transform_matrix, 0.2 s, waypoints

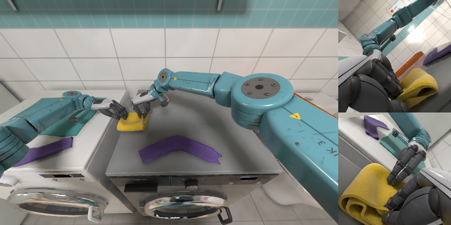R 613 131 35, 2 14 -99, 13 98 14, 0, tips 16 37 125, 22 50 125, 5 48 125. L 601 215 34, -2 -65 -76, 3 76 -65, 5, tips 16 -33 125, 22 -52 126, 7 -53 127. Base. Head 0 40. Camera 209 0 393, 76 0 -65, 0 -100 0
right matrix: -0.992 0.127 0.016 0.613 0.128 0.982 0.138 0.131 0.002 0.139 -0.990 0.035; gripper: 0.000; thumb: 0.016 0.037 0.125; index: 0.022 0.050 0.125; middle: 0.005 0.048 0.125
left matrix: -0.999 0.035 -0.024 0.601 0.042 0.758 -0.651 0.215 -0.004 -0.652 -0.758 0.034; gripper: 0.005; thumb: 0.016 -0.033 0.125; index: 0.022 -0.052 0.126; middle: 0.007 -0.053 0.127
base: 0.000 0.000 0.000
head: 0.000 0.701

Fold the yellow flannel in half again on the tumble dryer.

right matrix: -0.992 0.122 0.015 0.614 0.123 0.988 0.097 0.133 -0.003 0.098 -0.995 0.033; thumb: 0.019 0.073 0.107; index: 0.017 0.026 0.112; middle: 0.005 0.038 0.118
left matrix: -0.999 0.035 -0.025 0.601 0.043 0.759 -0.649 0.217 -0.004 -0.650 -0.760 0.034; gripper: 0.000; thumb: 0.020 -0.071 0.108; index: 0.018 -0.027 0.113; middle: 0.005 -0.038 0.119
head: 0.002 0.701
